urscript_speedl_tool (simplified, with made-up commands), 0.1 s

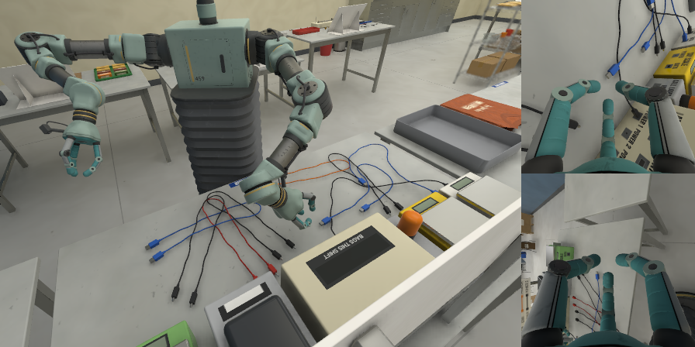R -561 446 585, -6 67 -74, 5 74 67, 27, tips 0 -21 146, 19 11 147, -18 11 147. L 116 591 523, 59 75 30, 67 -66 33, 27, tips 0 21 146, 19 -11 147, -19 -11 147. Base. Camera 670, -3 63 77, 100 4 0

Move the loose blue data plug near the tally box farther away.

right: speedl(in_tool([0.000, 0.000, 0.000, 0.00, 0.00, 0.00]), a=5)
right: rq_move(207)
right: set_thumb([0.000, 0.000, 0.000])
right: set_index([0.000, 0.000, 0.000])
right: set_middle([0.000, 0.000, 0.000])
left: speedl(in_tool([-0.019, -0.009, 0.055, -0.14, 0.10, -0.13]), a=5)
left: rq_move(207)
left: set_thumb([0.000, 0.000, 0.000])
left: set_index([0.000, 0.000, 0.000])
left: set_middle([0.000, 0.000, 0.000])
set_base([0.000, 0.000, 0.00])
